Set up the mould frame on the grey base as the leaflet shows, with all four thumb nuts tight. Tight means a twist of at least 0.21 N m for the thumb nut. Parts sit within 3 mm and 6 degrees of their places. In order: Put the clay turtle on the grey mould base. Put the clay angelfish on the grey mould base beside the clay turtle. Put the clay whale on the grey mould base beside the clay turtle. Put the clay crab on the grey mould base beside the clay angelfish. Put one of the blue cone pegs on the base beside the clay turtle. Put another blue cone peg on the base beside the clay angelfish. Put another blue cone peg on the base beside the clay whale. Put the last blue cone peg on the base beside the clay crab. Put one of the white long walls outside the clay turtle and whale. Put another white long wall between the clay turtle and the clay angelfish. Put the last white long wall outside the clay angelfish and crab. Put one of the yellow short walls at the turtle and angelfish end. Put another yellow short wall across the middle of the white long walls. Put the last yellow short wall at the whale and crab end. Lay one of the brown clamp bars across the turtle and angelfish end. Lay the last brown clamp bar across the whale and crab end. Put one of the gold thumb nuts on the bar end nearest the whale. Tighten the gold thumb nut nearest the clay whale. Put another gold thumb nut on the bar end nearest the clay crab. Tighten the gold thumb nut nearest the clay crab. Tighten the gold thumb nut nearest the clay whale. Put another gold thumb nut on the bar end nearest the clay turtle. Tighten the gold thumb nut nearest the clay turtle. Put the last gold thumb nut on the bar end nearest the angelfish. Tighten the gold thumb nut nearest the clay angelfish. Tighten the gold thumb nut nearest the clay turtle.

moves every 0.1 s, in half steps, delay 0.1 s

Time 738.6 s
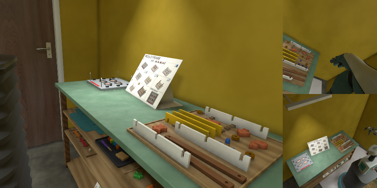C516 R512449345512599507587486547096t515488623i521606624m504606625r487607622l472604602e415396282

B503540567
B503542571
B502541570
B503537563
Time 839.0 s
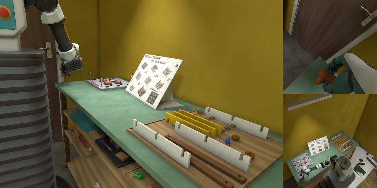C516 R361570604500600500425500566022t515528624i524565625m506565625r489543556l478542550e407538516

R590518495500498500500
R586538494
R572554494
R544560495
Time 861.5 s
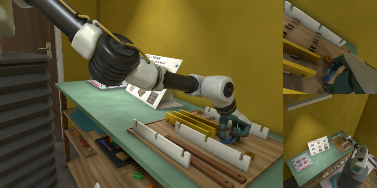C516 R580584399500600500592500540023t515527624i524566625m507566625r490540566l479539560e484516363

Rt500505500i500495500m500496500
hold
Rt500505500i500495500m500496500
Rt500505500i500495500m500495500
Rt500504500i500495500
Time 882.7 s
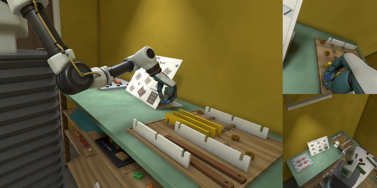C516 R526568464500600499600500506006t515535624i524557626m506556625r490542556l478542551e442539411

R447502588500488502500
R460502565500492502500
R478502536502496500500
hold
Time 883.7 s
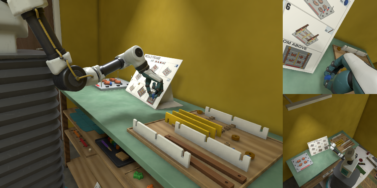C516 R518568478500600500599500512006t515535624i524557626m506556625r490542556l478542551e435541424

B501502504
B505509515
R498502502 B509519532
Rt502514495i498489495m500495498r500501499 B513529548
B516536561
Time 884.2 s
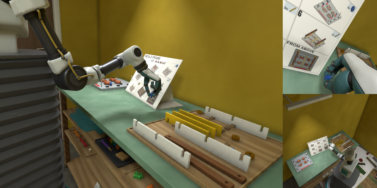C516 R513569491500600501598500518006t515535624i524557626m506556625r490542556l478542551e432541436

B519541569
B519543572
B519542570
B517537564
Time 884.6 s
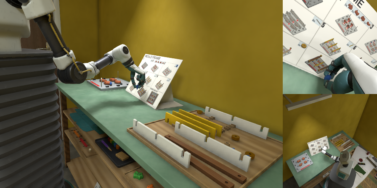C516 R489569536500600500593500537006t515535624i525556626m506556625r490543556l478542551e421541464

B514530552
R513502482 B510521536
B505510519
hold
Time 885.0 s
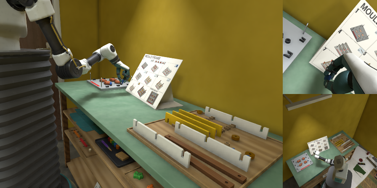C516 R469569562500600500587500549006t515535624i525556626m506556625r490543556l478542551e415541478

hold
hold
hold
R494500527500492500500
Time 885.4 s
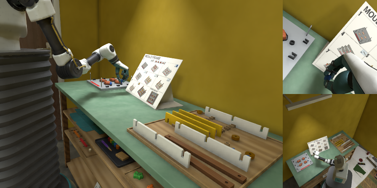C516 R469569562500600500587500549006t515535624i525556626m506556625r490543556l478542551e414541478

R495500556500484500500
R491500584500476500500
R490502599500472500500
R485502610500468500500
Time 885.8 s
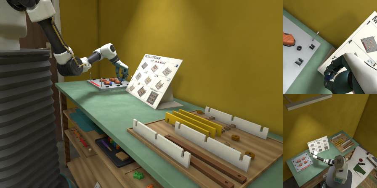C516 R467569574500600500581500559006t515535624i525556626m506556625r490543556l478542551e413537491

R485504610502468500500
R487508609502468500500
R488516601502472500500
R492526576502478500500t503515495m500496498
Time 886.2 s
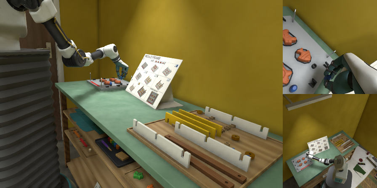C516 R465570596500600499566501575006t515535624i525556626m506556625r490543556l478542551e413525508

R493534546502486500500
R499526516
R500512502502498500500
hold
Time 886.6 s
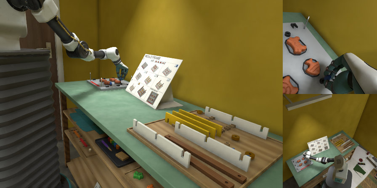C516 R463575606500600500559500581006t515535624i525556626m506556625r490543556l478542551e414519514

R501500496
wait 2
R501500496
R503498493
hold
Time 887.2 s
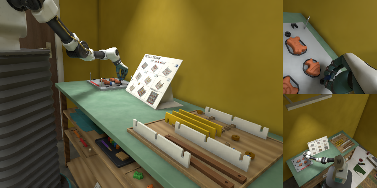C516 R463575606500600500559500581006t515535624i525556626m506556625r490543556l478542551e414519514

hold
hold
R503514493
R505524491
R505528491t504515495i497489496
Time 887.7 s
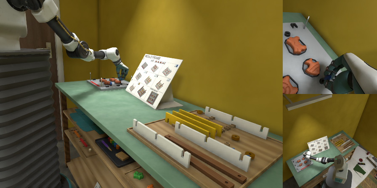C516 R464577605500600500559500581006t515535624i525556626m506556625r490543556l478542551e414520513

R503522493
R501518496
R501516496
hold
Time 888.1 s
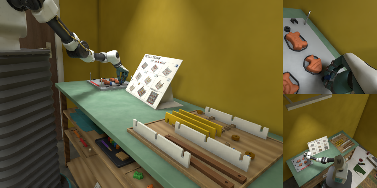C516 R464581605500600500559500581006t515535624i525556626m506556625r490543556l478542551e414519514

R499504496
hold
hold
Rt503511497i497491497m500497499
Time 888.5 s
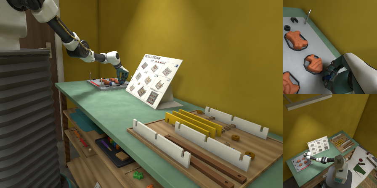C516 R464581605500600500559500581006t515535624i525556626m506556625r490543556l478542551e414519514

Rt501504499i499497499m500499500
Rt500499500i500501500m500501500
Rt500497500i500503500m500503500
Rt500495500i500505500m500505500
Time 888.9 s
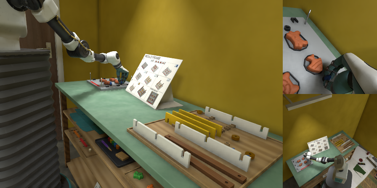C516 R464581605500600500559500581010t515533624i525558626m506557625r490543556l478542551e414519514

Rt500491500i501511499m500510500r500498504l501498502
Rt500495500i499509499r500499503l500499503
Rt500498500i499505500r500498507l501498506
R501494496i499500500r500499504l500500504
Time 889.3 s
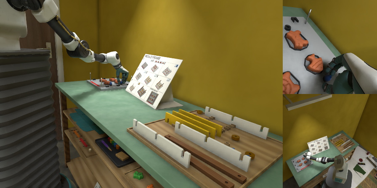C516 R464581605500600500559500581026t515526624i524568625m506567625r490541561l478540556e414519514

R501470496l500500502
R502446489500502500500r500500502l500500502
R506444461500512500500
R506462426500522502500r500500502
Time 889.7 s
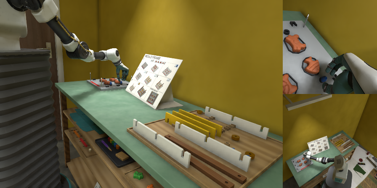C516 R464573603501600500561500579025t515526624i524567625m506567625r490541564l478540558e414522511

R508478399500532502500r500500502l500500501
R510488387500536500500
R511496379498540500500
R512502376498540500500l501499501
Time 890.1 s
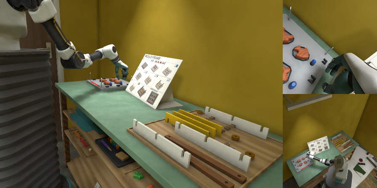C516 R466570579500600500580499560025t515526624i524567625m506567625r490540565l478540559e412535494

R510502389500536500500
R509504407498530500500
R506504440498520502500
R505504471
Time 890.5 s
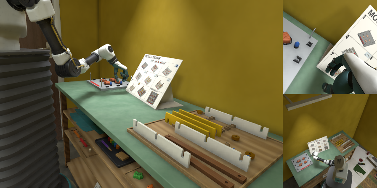C516 R467570563500600500589500545025t515526624i524567625m506567625r490540566l479539560e412541481

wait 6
R502502498
hold
hold
R502502498 B499499499
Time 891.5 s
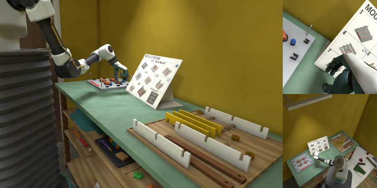C516 R467570563500600500589500545025t515526624i524567625m506567625r490540566l479539560e412541480

B495495496
B490490492
B484484487
B479479483
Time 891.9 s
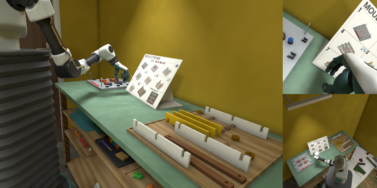C516 R472570556500600500590500543025t515526624i524567625m506567625r490540566l479539560e415541474

B474474479
B471471476
B468469473
B464465471
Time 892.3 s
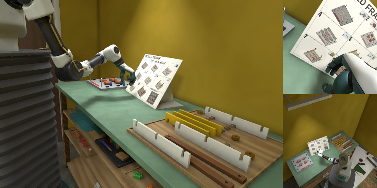C516 R484570536499600500593500538025t515526624i524567625m506567625r490540566l479539560e423541456

R493502507 B463463470
B463464470
B464466470
B466467472
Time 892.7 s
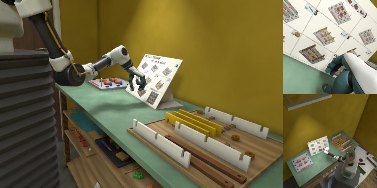C516 R499570505499600500596501529025t515526624i524567625m506567625r490540566l479539560e431541432

B469469474
B472472476
B475476479
B480480483
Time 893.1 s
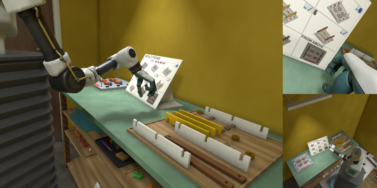C516 R511570476499600500598501522025t515526624i524567625m506567625r490540566l479539560e436541411

B485485487
B490490492
hold
hold
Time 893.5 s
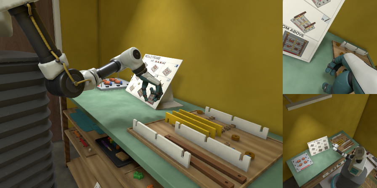C516 R515570467499600500598501519025t515526624i524567625m506567625r490540566l479539560e438541403

hold
hold
hold
hold
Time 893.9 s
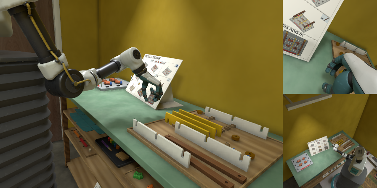C516 R514570466499600500598501519025t515526624i524567625m506567625r490540566l479539560e438541403

hold
hold
R514500475500504500500t500503499i500499500
R533500452500508500500t500508498i499497499m500498499r500500498l500501498
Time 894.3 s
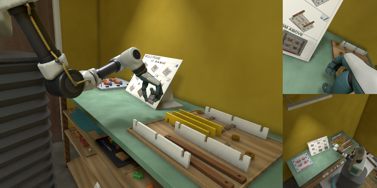C516 R515570465499600500598501518025t515527624i524567625m506567625r490540566l479539560e439541402

R553500425500512500500t500502500i499500500m501500500r499500500l500501500
R563500413500514500500t500504500i500499500m500498500r500500499l500500499
R568500406500516498500t501505499i500497500m500497500r500500497l500500497
R568500406500516500500t500496501i501501501m500500501r500500501l500500501
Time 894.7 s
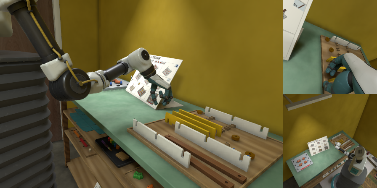C516 R529570447500600500600500508015t516534623i523564625m506565624r490540563l479539557e449539388

R566500406500514500500
R568498406500514500500i500502500r500500502l500500502
R566500406500516498500t500498500r500500501
R568498406500516498500
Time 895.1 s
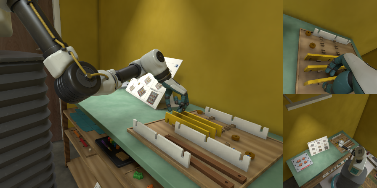C516 R541570430500600500600500499023t515527625i524566625m506566625r490540566l478539559e460532372

R566498406500516498500
R568498406500516500500
R568500406500516500500
R568500406500514500500
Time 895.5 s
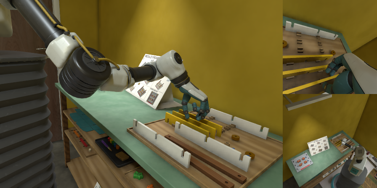C516 R557570410499600500599501487023t515527624i523566625m506566625r490540566l478539559e468522361

R566500406500514498500
R566500406498516498500
R566506406498516498500
R563514413500514498500
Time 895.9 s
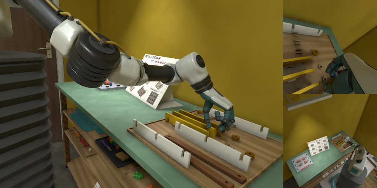C516 R569571393500600500597500478023t515527624i523566625m506566625r490540566l478539559e474515358

R546526432500510498500
R527534457500508498500
R509526482
hold
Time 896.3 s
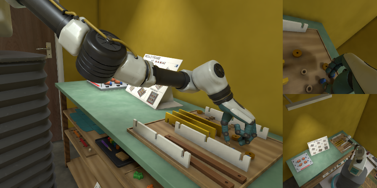C516 R577576383500600500596500472023t515527624i523566625m506566625r490540566l478539559e476515364

R496502501
hold
R496500501500500500500
R496508499
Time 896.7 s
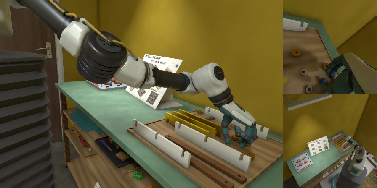C516 R577576383500600500596500472023t515527624i523566625m506566625r490540566l478539559e476515364

R493526495
R493540493
R495538495
R496526499
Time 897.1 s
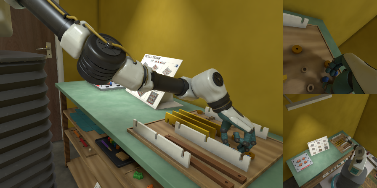C516 R576582383500600500596500472023t515527624i523566625m506566625r490540566l478539559e475517368

R496512499500500500500
R496504499
hold
hold
hold
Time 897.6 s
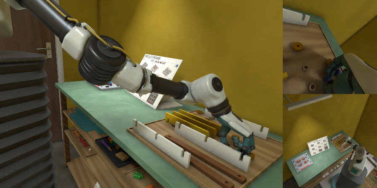C516 R576584383500600500596500472023t515527624i523566625m506566625r490540566l478539559e475518369

hold
R494498501
R492496501
hold
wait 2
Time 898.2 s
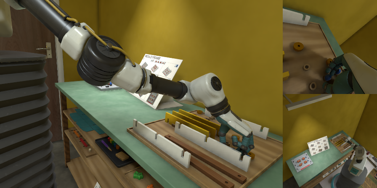C516 R576584383500600500596500472023t515527624i523566625m506566625r490540566l478539559e475518368

Rt500505500i500496500m500495500
hold
Rt500505500i500496500m500494500
Rt500504500i500496500m500494500
Rt500504500i500496500m500494500
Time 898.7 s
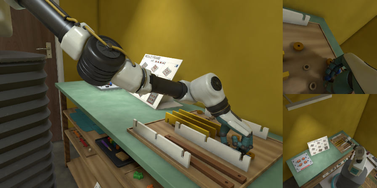C516 R576584383500600500596500472012t515533624i524561625m506560626r490540566l478539559e475518368

Rt500504500i500496500m500500499
Rt500499500
Rt500505498m500495498r500500499
Rt501510497i499496499m500492498r500500497l501500497
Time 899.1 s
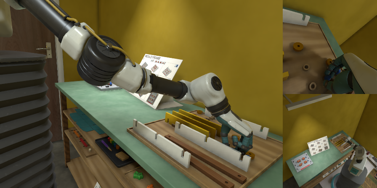C516 R576584383500600500596500472011t515534625i524559626m506560625r490540566l478539559e475518368

Ri499496498
Rt501510497i499495498m499492497r500500497
Rt501511496m499491496r500500497l501500498
R496482499t501513496i499493498l501500498
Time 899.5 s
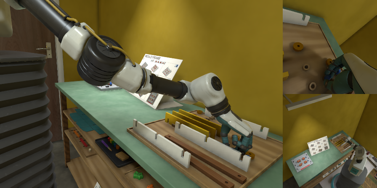C516 R576584383500600500596500472008t515536624i524559625m506559626r490540562l479539557e475518368

R496452499t501512496r500500497l500500498
R487430518l500500498
R469428546500498500500t501511496m500493497r500501497l500500498
R452448577500496500500t501512496i498493497l500501498
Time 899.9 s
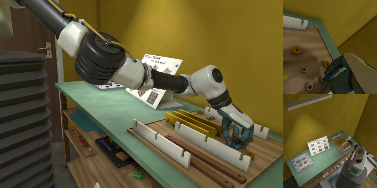C516 R574574385500600500596500472007t515536624i524559625m506558626r490540559l479540554e475515360

R440468593500494500500r500501498l500501498
R435490602500494502500
R436496604500494502500r499501499l500501499
R434498606502492502500
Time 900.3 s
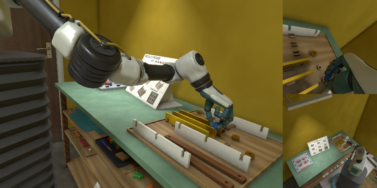C516 R563569403500600500597500476007t515536624i524559625m506557626r490541557l479541552e471521363

R434500606500492500500t500508498i499496499m500495498r499501499l500501499
R436500604500494500500r500501499
R436500606500494500500
R434500606500494500500i499495498r500501500
